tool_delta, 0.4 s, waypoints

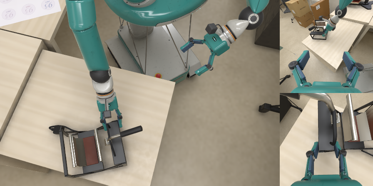R -105 1000 244, 13 80 -59, -98 0 -21, 45. L 167 799 413, -77 50 -40, -37 17 91, 96. Camera 1079, 0 94 35, 100 0 0

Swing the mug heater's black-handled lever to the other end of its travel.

R514517506498502504490 L500500501
